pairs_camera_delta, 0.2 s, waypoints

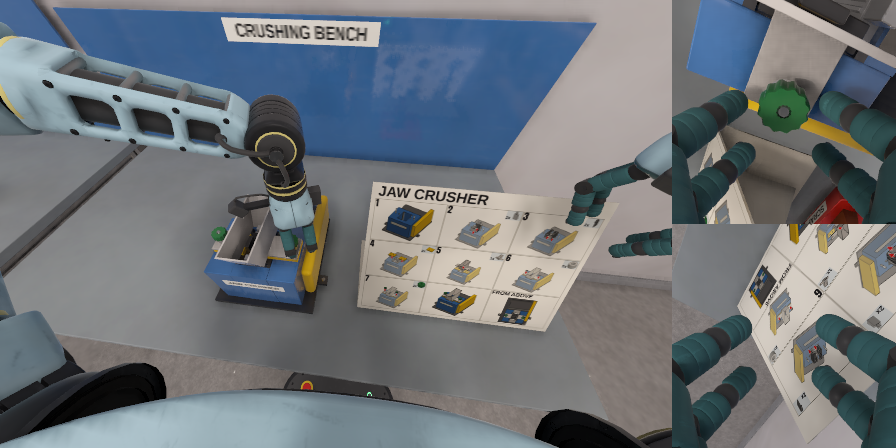R 355 4 292, 1 61 79, -42 -72 55, 36, tips 19 -26 131, 19 26 131, -19 26 131, -19 -26 131. L -73 28 441, 0 61 79, -27 -76 58, 41, tips 18 28 131, 19 -29 131, -19 -27 131, -19 27 131. Camera 549, 0 -61 -80

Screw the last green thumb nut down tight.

R: position x=+0 y=+0 z=+0 rotation rx=+0.0 ry=+0.1 rz=-0.1 grip=+1 thumb thumb_x=+0 thumb_y=+0 thumb_z=+1 index index_x=+0 index_y=+0 index_z=+0 middle middle_x=+0 middle_y=+0 middle_z=+0 ring ring_x=+0 ring_y=+1 ring_z=+0 | L: position x=-2 y=-3 z=+3 rotation rx=+0.5 ry=-9.4 rz=-12.3 grip=-1 thumb thumb_x=+0 thumb_y=+0 thumb_z=+0 index index_x=+0 index_y=+0 index_z=+0 middle middle_x=+0 middle_y=-1 middle_z=+0 ring ring_x=+0 ring_y=+0 ring_z=+0
